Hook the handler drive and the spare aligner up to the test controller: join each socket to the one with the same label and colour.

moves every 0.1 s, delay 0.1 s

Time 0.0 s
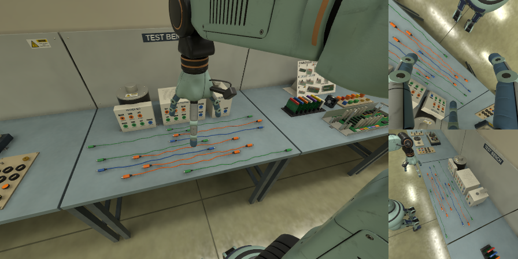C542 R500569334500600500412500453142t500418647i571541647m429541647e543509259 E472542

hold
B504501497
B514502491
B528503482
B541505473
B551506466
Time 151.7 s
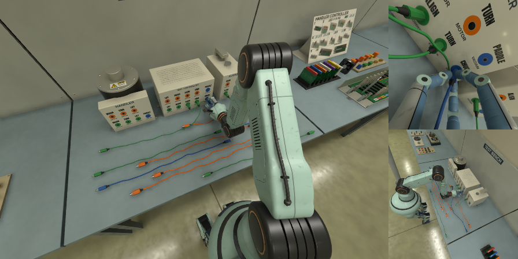C555 R521655405463524590576451544008t500489646i510506647m489507646e541554334 E478555

R499500503t500514492i482489488m517490489
R499500504t500515491i480488486m519489487
R498500505t500517490i478487484m522488485
R498500505t500518489i477486484m523488484
R498500505i477487484
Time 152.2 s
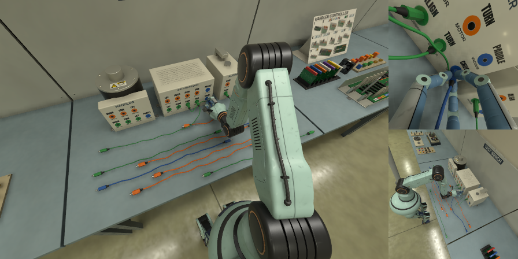C555 R520654406463524590576451544007t500489646i510505646m489506646e541554335 E478555

R498500506
R498500507
R497500507
R497500507
R498499507
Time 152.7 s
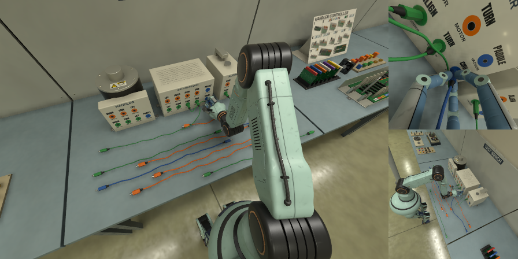C555 R520654406463524590576451544007t500489646i510505646m489506646e541554335 E478555

hold
hold
R498500505
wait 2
R499500502
R500500499t500514493i483491490m518490489
R500500498t500505498i494497497m506496497
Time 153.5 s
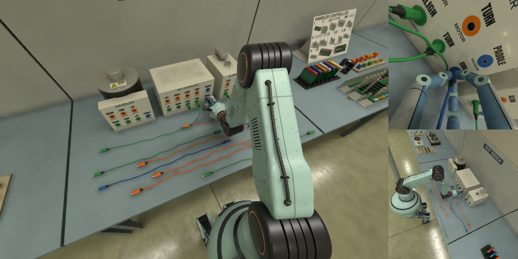C555 R520654406463524590576451544007t500489646i510505646m489506646e541554334 E478555

Rt500499500i501500500m499500500
R500500498t500497500i502501500m497501500
R501500497t500495499i504502499m496502499
R503499493t500491500i507504499m493504500
R505499489
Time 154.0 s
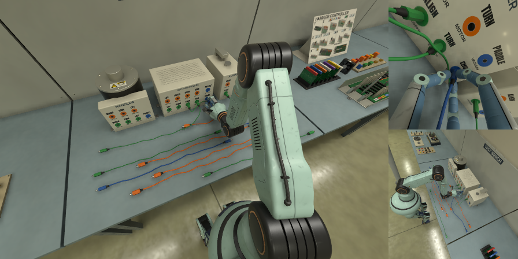C555 R521654405463524590576451544015t500485646i513507646m486508646e541554334 E478555

R504500492m496502501
Ri502502501
hold
hold
R505492491497501499500t500499500
R510483481493502497500t500498500i502501500m499501500
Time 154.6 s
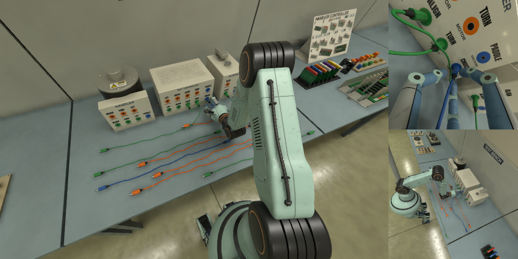C555 R522654402463525590576452544028t500478646i519511647m481511647e542551333 E478555

R513479477490503496500
R515481479488505496500
R517487487490510498500
R519493497493515500500
R522496504495517500500
